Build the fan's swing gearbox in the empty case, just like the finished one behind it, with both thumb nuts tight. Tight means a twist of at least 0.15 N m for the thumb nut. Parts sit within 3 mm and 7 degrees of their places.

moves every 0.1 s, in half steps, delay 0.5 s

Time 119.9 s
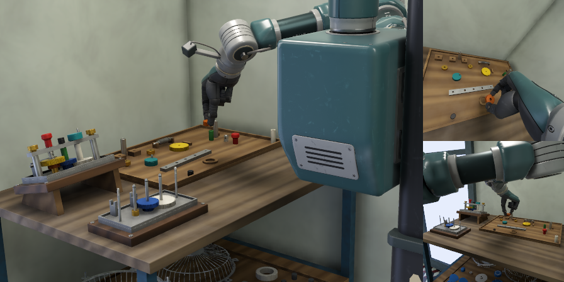C516 R492598646487599499472498596009t515529624i516561625m507545563r490543556l478542551e588537633

R467496423500472500500
R469500424500472500500
R472500427500470500500
R472500429500470500500
R470500428499470501500e464490495
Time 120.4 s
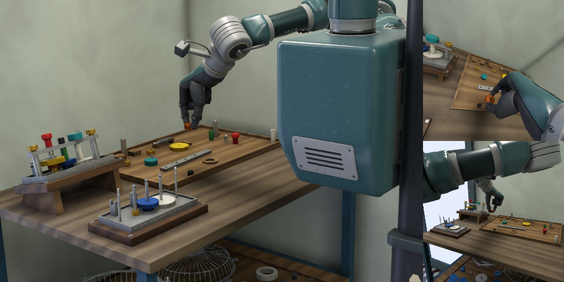C516 R482595626487599495447498585009t515529624i516561625m507545563r490543556l478542551e580533633

R470500428499472501500
R469500427500472500500
R467500425500472500500t502510497
R464498426500470500500
R466498424500470500500
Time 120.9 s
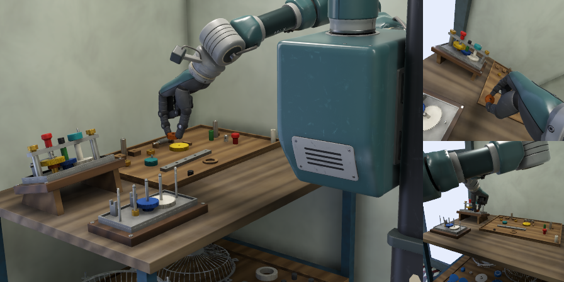C516 R473595606489599492426498567009t515530624i516561625m507545563r490543556l478542551e570531633

R468500421500472500500
R471504424500472500500e448494483
R476504428499476501500
R483504432499486501500
R489506437500494500500
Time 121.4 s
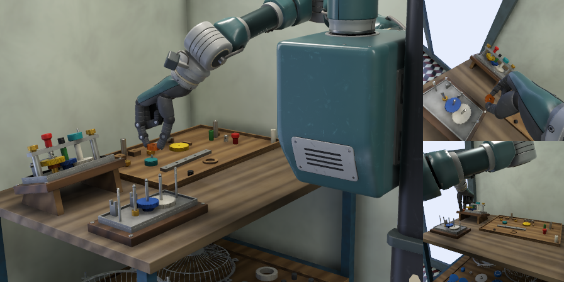C516 R464595587492599489410498544009t516530624i516561625m507545563r490543556l478542551e556529630

R492512445
R495516458
R500524476
R502526489
R502522494
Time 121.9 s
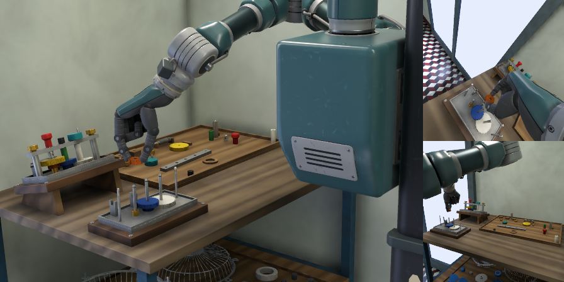C516 R457596567495599488403498526009t517530624i516561625m507545563r490543556l478542551e542528625

R501514496
hold
hold
hold
R501500499
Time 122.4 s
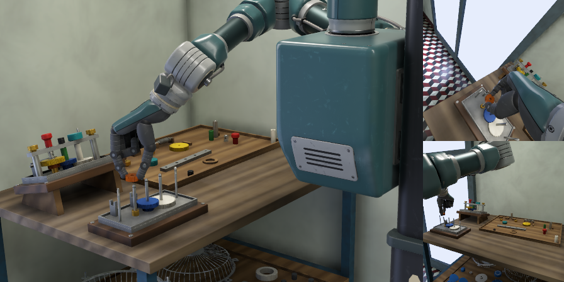C516 R457601560495599488403498526009t517530624i516561625m507545563r490543556l478542551e533531622

R503498500
R504500501
hold
R501504499t500510497
R500504497
R500504497
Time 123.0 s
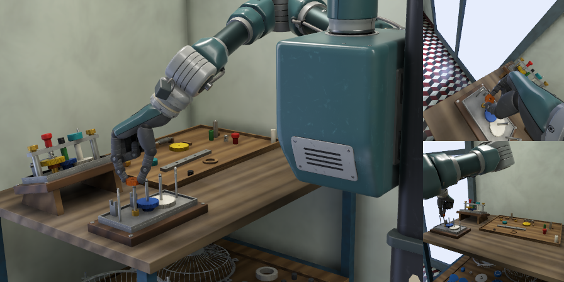C516 R457603560495599488403498526009t517530624i516561625m507545563r490543556l478542551e533532622

R500506497
R500506497
R500506497
R500506497
R500506500
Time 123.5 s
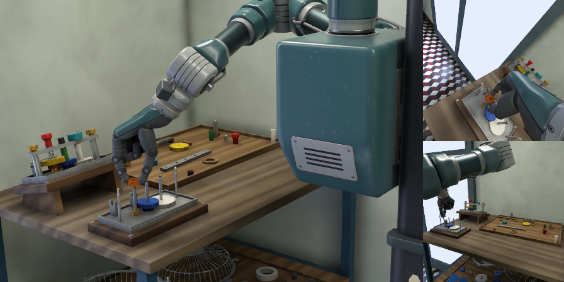C516 R457603560495599488403498525009t516530624i516561625m507545563r490543556l478542551e534532623

R500506500
R499506501
R499506501
R500506503
R500506503
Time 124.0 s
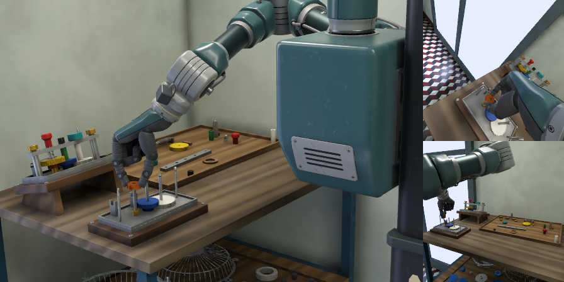C516 R457605561495599488403498525009t516530624i516561625m507545563r490543556l478542551e533534623

R501508501
R500508500
R500510497e500500500
R500510497
R501508499
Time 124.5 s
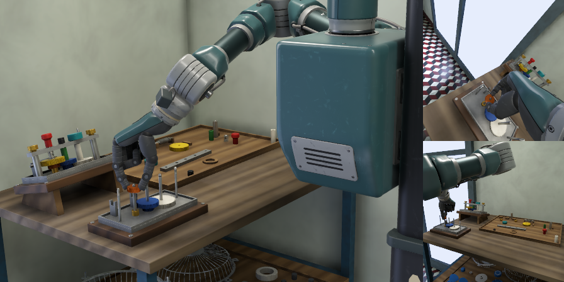C516 R457607562495599488403498525009t516530624i516561625m507545563r490543556l478542551e533535623

R501508499
R501510499
R500512497
R500512497
R500512497
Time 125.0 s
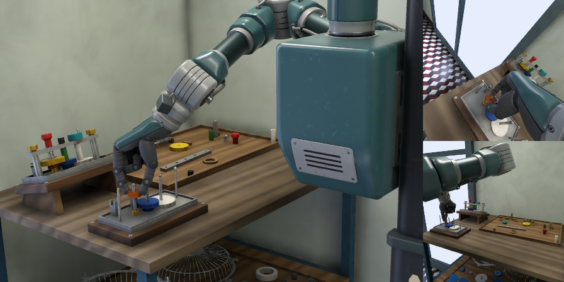C516 R457610562495599488403498525009t516530624i516561625m507545563r490543556l478542551e533536623

R501510496
R501510496
R500510497
R499508499
hold
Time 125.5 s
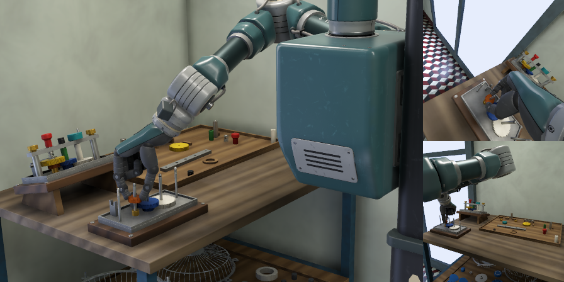C516 R457613562495599488403498526009t516530624i516561625m507545563r490543556l478542551e533538624

hold
hold
Rt500505499i500495499
Rt500501500i500499500
Rt500499500i500501500
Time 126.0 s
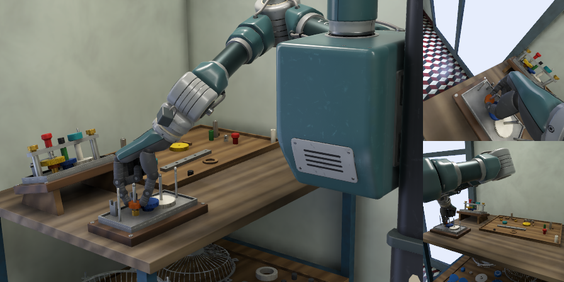C516 R457615562495599488403498526009t516530624i516561625m507545563r490543556l478542551e532540624

Rt500498500i500501500
Rt500498500i500502500
Rt500498500i500503500
Rt500495500i500507500m500500502r500499502l500499501
Rt500496500m500498507r500498506l500499503
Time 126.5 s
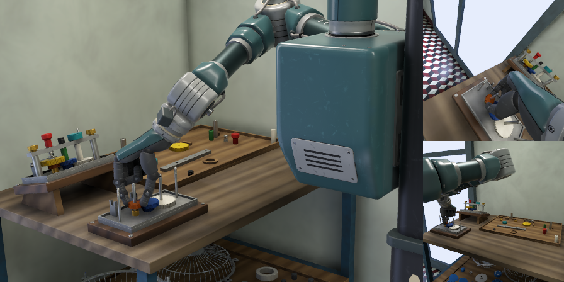C516 R457615562495599488403498526010t516529624i515562626m507545563r490543556l478542551e532540624

Rm500500506r500498504l501497504
Rm499500506r500497504l501498506
Rm499500505r500498504l500500503
Rm500500502l500500503
R500498497m500500502l500500502
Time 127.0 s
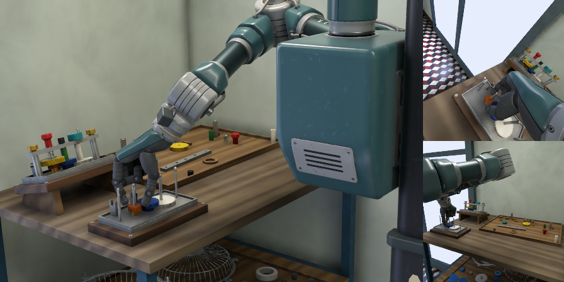C516 R457615562495599488403498526017t516525624i515568626m507545564r490543557l478541551e532540624

R501490499m500500502r500500502l500500502
R501480499m500500502l500500502
R503472497r500501501
R500464497500500500500m500500501r500501501
R500456500
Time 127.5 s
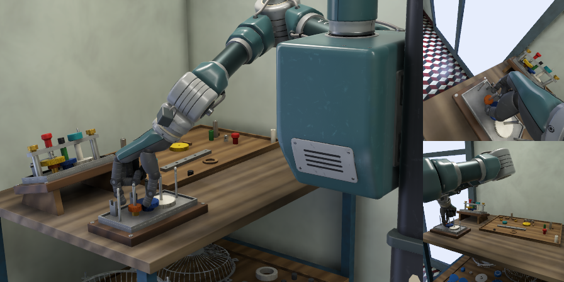C516 R457615562495599488403498526019t515523624i515571626m506544572r490539564l478539557e532540624

R500454500
R501460499
R501470496
hold
hold
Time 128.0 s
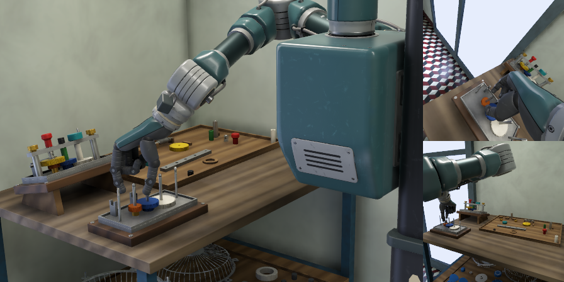C516 R457608562495599488403498526019t515523624i515571626m506544574r490540566l478539560e534536624

hold
R500500497
Rt500498500i500502499
R502496507t500492500i500507499
R505494518t500487500i500513500
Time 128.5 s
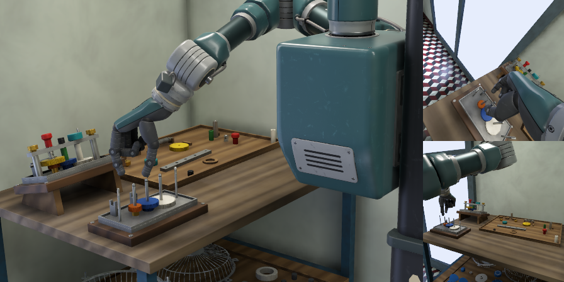C516 R457601563495599488403498526019t515523624i515571626m506544574r490540566l478539560e536531623

R509492532500502500500t499487500i499513500e531492514
R510488543500506500500
R513486557500508500500t500496500
R518484567500510500500i500501500
R519480575500512500500
R516480581500514500500
R516484584500514500500e562498512
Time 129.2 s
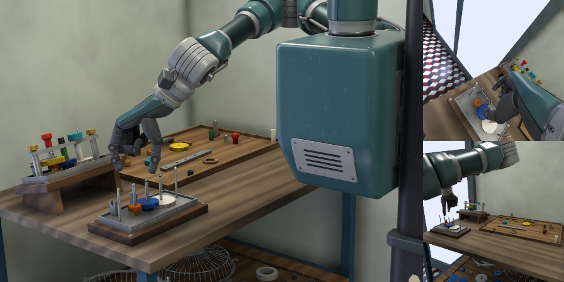C516 R458600567495599488403498526036t515512624i515582625m506544574r490540566l478539560e540530625

R519490584500514500500
R516496584503514500500
R512504586503514500500
R509508583500514500500
R509508580500514500500
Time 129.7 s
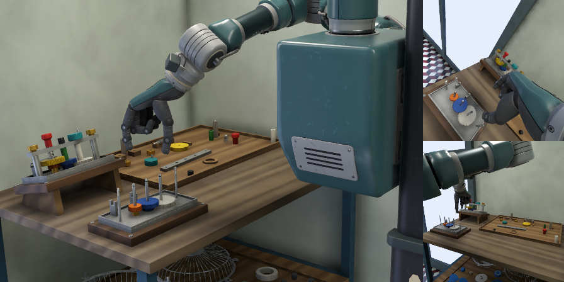C516 R462595586493599488407498536042t515508624i515586625m506544574r490540566l478539560e555529630

R510506579500514500500e529508504
R512506577500512500500
R513506579503512500500
R515510583503514500500
R509510583500514500500
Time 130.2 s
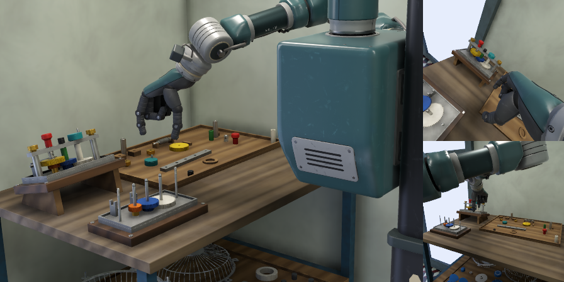C516 R466595610492599489412498548042t515508624i515586625m506544574r490540566l478539560e569532633

R505506582500514500500
R505506582501514501500
R509510583501514501500e500506500
R508512585500514500500
R505512582501512499500
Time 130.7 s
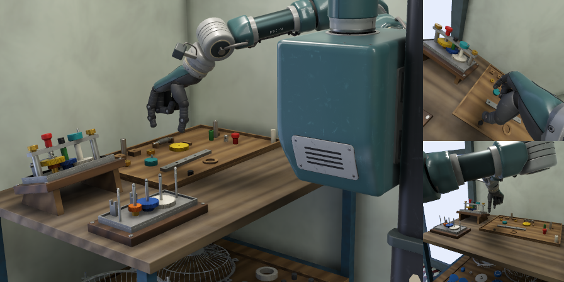C516 R470597633491599490419498558042t515508624i515586625m506544574r490540566l478539560e576535634

R505518579503510500500
R506522578501508501500
R505528576
R500532572
R501536559
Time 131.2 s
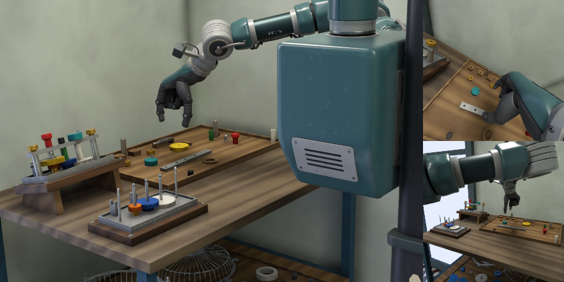C516 R472600656489599491427498568042t515508624i515586625m506544574r490540566l478539560e576537634

R504540544
R503538524
R502536507
R499530499
R498522496
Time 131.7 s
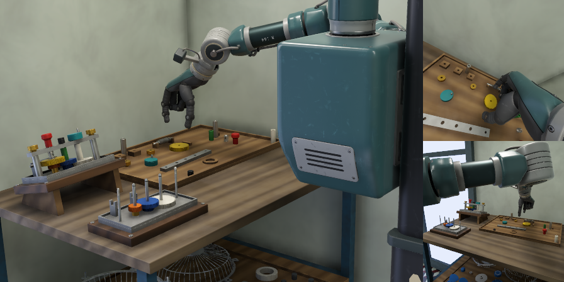C516 R472607678489599491431498572042t515508624i515586625m506544574r490540566l478539560e571543635

R498510496
hold
hold
hold
hold
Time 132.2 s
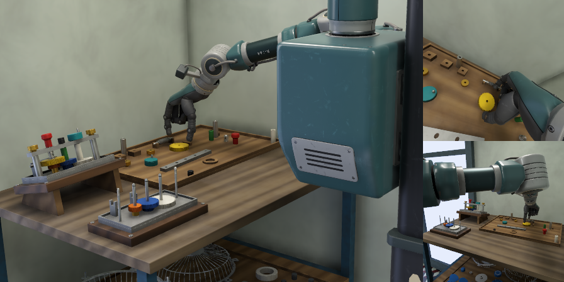C516 R473618685489599492431498572042t515508624i515586625m506544574r490540566l478539560e567549635

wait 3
R501498496500504500500t500502500i500497500
R503502497500512500500t500506500i501493500m500500499r500500499l501500499
R503506497500518500500t500501500i500498500m500499500r499500500l501500500
R501508496500520500500t500501500m500499500e489490498
R503506497503516500500t500499500m500500501r500500501
R503506497503508500500
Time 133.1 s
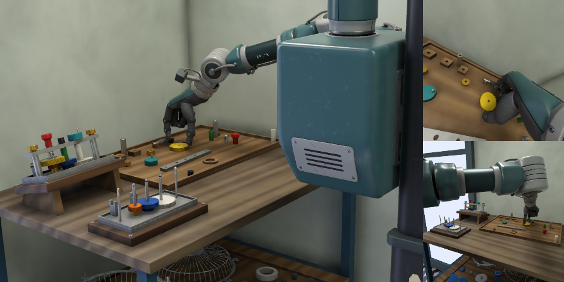C516 R473619685489599492431498572042t515508624i515586625m506544574r490540566l478539560e567549635

R503508497
R503506497
R501504496
R501504496
hold
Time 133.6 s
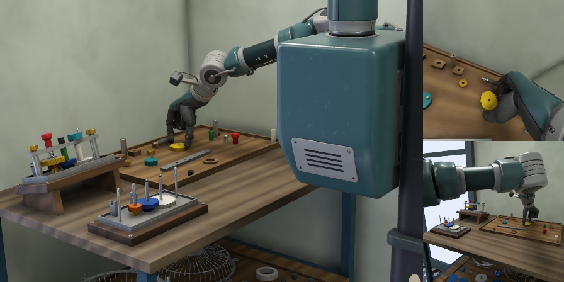C516 R473621685487599494442498581037t515511624i515583625m506543574r490540566l479539560e565547635

R500502497
R498502496
R498504496
hold
R500498497
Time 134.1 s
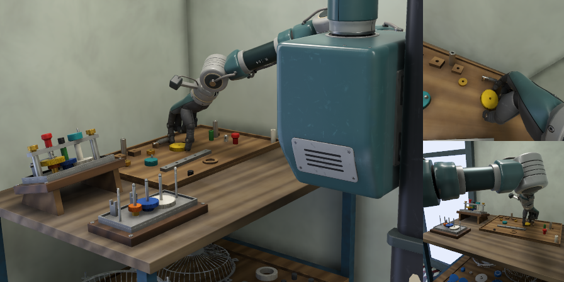C516 R473623685488599494442497582038t515511624i515583625m506544575r490540566l479539560e565548635

R501498496
hold
Rt500499500
hold
hold
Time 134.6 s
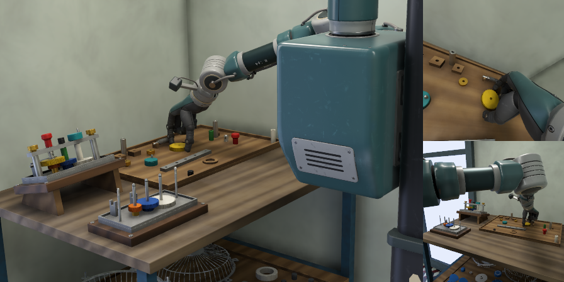C516 R473624685488599494442497582038t515510624i515583625m506544575r490540566l479539560e565548635

Rt499500500i500499500
Rt500505500i500495500
R500498497
R499498499i500495500
Rt500504500i500495500
Rt500504500i500495500
Ri500495500
Rt501500500i500499500
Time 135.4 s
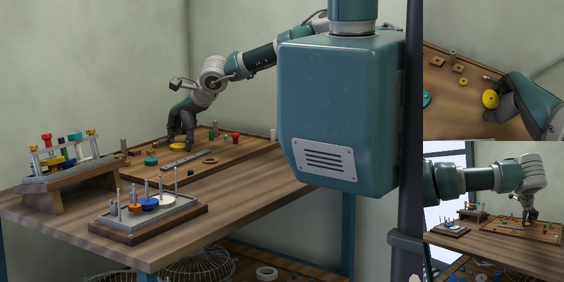C516 R473624685488599494442497582037t515511624i515582625m506544575r490540566l479539560e565548635

R501500496t500504499i500496499m500500499r500500499l500500499
Rt500509499i501491499m500500497r500500497l500500497
R501502496t500512498i501489498
Rm500500497r500500497
Rt501513498i501489498m500500497r500500497l501501497
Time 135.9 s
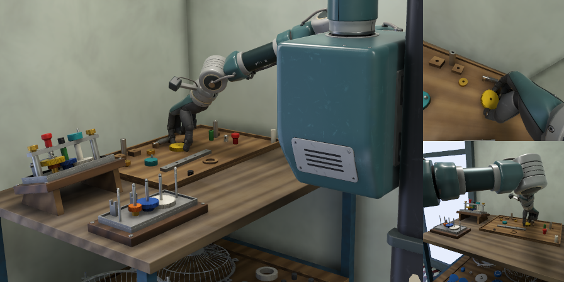C516 R473624685488599494442497582029t515516624i515575625m506544575r490540566l479539560e565548635

Rm500500497r500500497
R500502497500500500500m500500497r500500497
Rm500500497r500500497l500500498
hold
Rm500500497r500501497l500500498
R500496497
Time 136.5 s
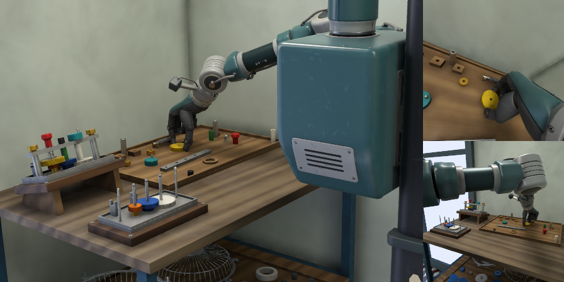C516 R473624685488599494442498582027t515517624i515573625m506544570r490540562l479540556e565548635

R500488497m500500497l500501498
R500474497
R500460497m500501498r499501499
R501450496
R502442491
R504446474r500502499l500501500
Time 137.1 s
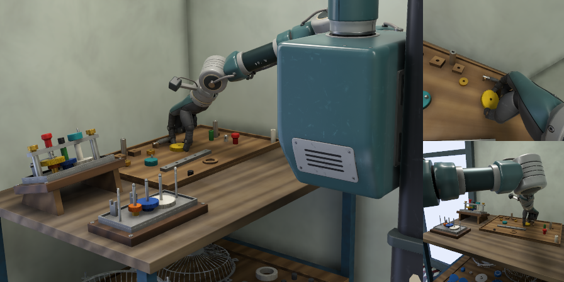C516 R473624685488599494442498582027t515517624i515573625m506544566r491541558l479540553e564548635

R507452450500496500500
R510464429500492500500
R512474414500490500500
R512484409499488499500
R512488409499486499500e530488497
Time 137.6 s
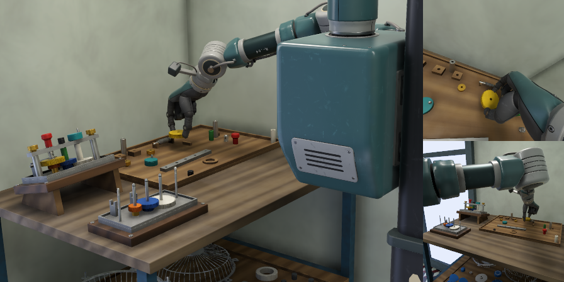C516 R473613685488599494442498582027t515517624i515573625m506545563r490542556l478541551e567544635

R513486410499486499500
R516486410500488500500
R514486408500488500500
R514488408499486499500
R512488409499486499500
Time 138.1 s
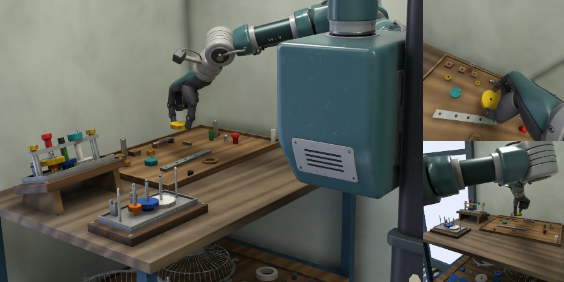C516 R475605666488599494437497577027t515517624i515573625m506545563r490543556l478542551e577539634

R510486410500488500500e508490497
R509484409500488500500
R507488407499486499500
R502492408499486499500
R495494410499488499500
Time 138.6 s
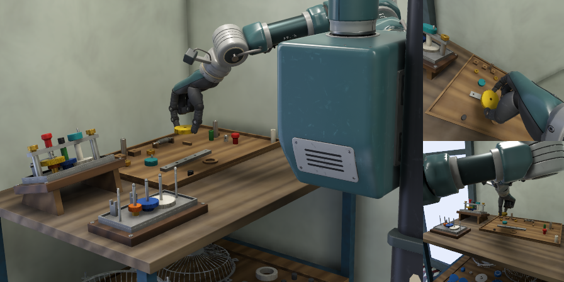C516 R479601642489599492428497569027t515517624i515573625m506545563r490543556l478542551e584537633

R483496410500488500500e457482500
R472498411500486500500
R465500413499486499500
R464500414499488499500
R465500416500488500500
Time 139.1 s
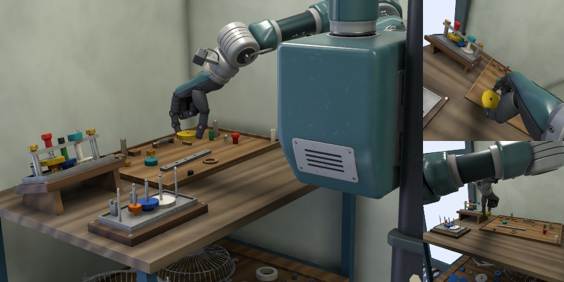C516 R481598618490599491420497560027t515517624i515573625m506545563r490543556l478542551e583535633

R462500416499486501500e423486485
R462500416499486501500
R462498416500488500500
R464502423500492500500
R465508431
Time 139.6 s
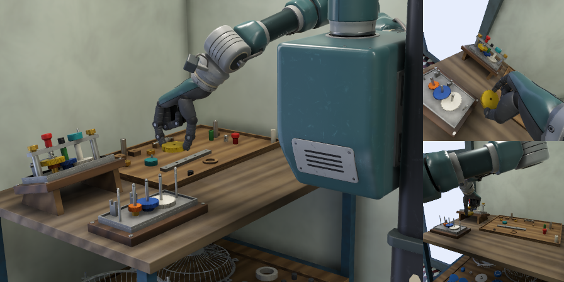C516 R474598595492599489414498550027t515517624i515573625m506545563r490543556l478542551e566530632

R470514444
R473514458e452504476
R480512469
R483508477
R489504485
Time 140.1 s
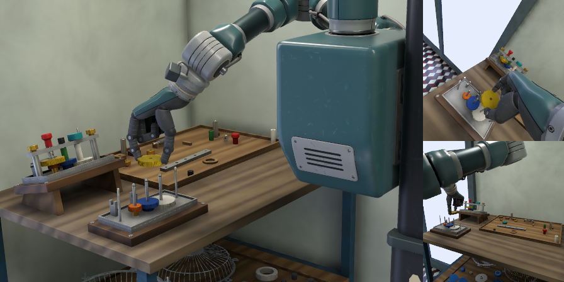C516 R463598573493599488409498540027t515517624i515573625m506545563r490543556l478542551e545527626

hold
hold
hold
R500500497
hold
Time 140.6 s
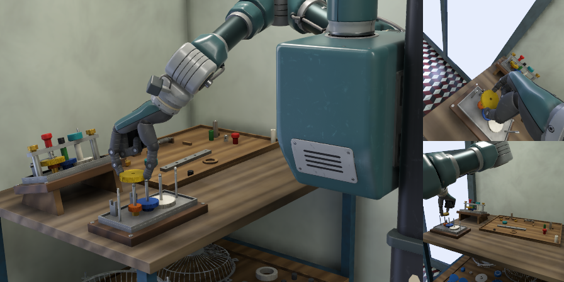C516 R456601562493599488408498540027t515517624i515573625m506545563r490543556l478542551e532529620

R500502497
hold
hold
hold
R503500497
R507502498
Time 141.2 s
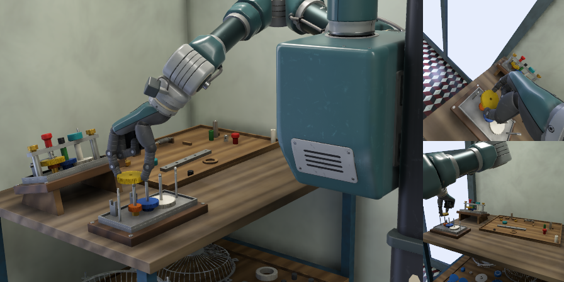C516 R456602562493599488408498540027t515517624i515573625m506545563r490543556l478542551e531529620

R510504498
R507504498
R503506497
R501506499
R503506497
R501504496
R498506496
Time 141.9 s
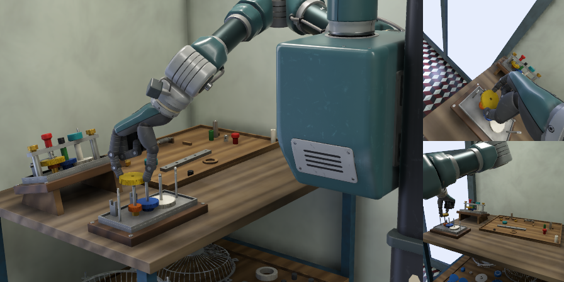C516 R457603562493599488408498540027t515517624i515573625m506545563r490543556l478542551e532529621

R500506497
R500508497
R500508497
R500508497
R501510499
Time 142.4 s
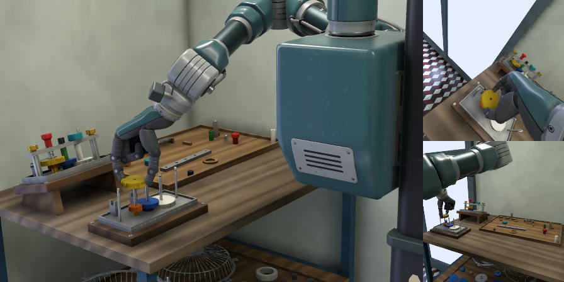C516 R457604562493599488408498540027t515517624i515573625m506545563r490543556l478542551e531530621

R503510497
R501510496
R500510497
R500512497
R501512499
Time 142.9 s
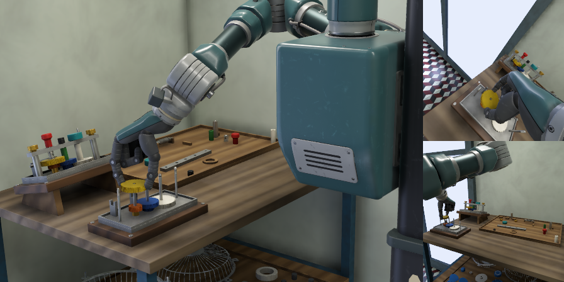C516 R457606562493599488408498540027t515517624i515573625m506545563r490543556l478542551e531532621

R501510499
R500510497
R500510497
R500510497
R500510497
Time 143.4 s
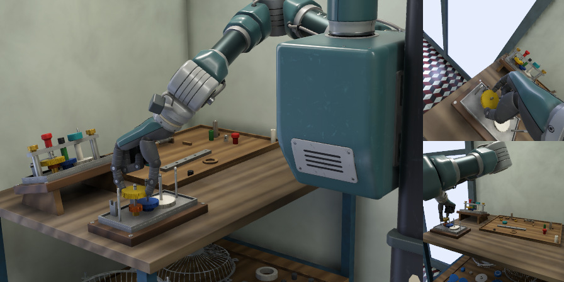C516 R457609562493599488408498540027t515517624i515573625m506545563r490543556l478542551e530534621

R501508499
R501506499
hold
hold
hold
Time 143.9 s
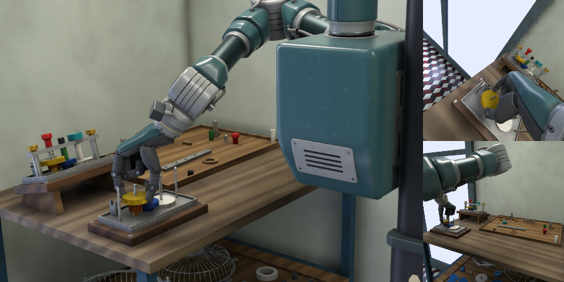C516 R457612562493599488408498540027t515517624i515573625m506545563r490543556l478542551e529536621

R500500497
R499500499
R496502499
R496504499
hold
hold
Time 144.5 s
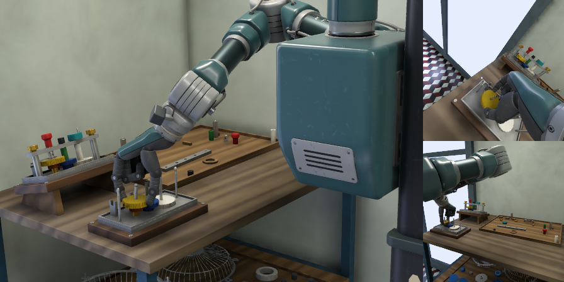C516 R457614562493599488408498540027t515517624i515573625m506545563r490543556l478542551e529537621

hold
hold
Rt500508499i501492499
Rt500502500i500498500
Rt500499500i500501500
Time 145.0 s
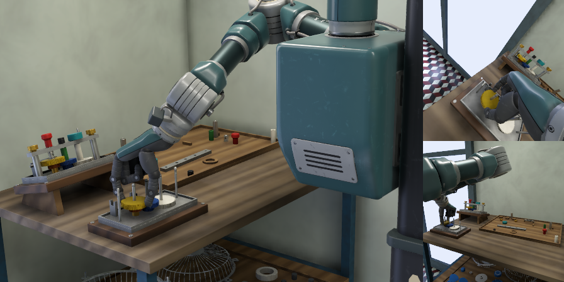C516 R457615562493599488408498540027t515517624i515573625m506545563r490543556l478542551e529538621

Rt500499500i500501500
Rt500498500i500502500
Rt500498500i500502500
Rt500494500i500507500m500499502r500499502l500499501
Rt500495500m500499506r500498504l500498503
Rt500497500m500498507r500497505l501498506
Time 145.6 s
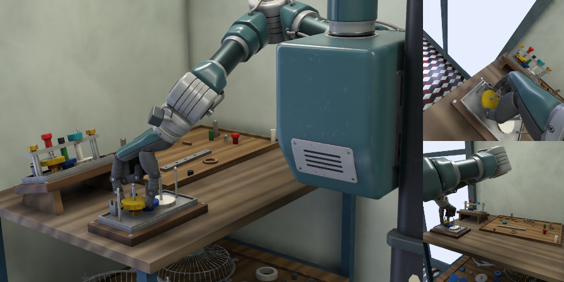C516 R457614562493599488408498540029t515516624i515575625m506545563r490543556l478542551e529538621

Ri500502500m500499507r500498506l500499504
Rm500500505r500500504l500500502
R500492497m500501504r500500504l500500502
R500484497r500500502
R501478499r500500502
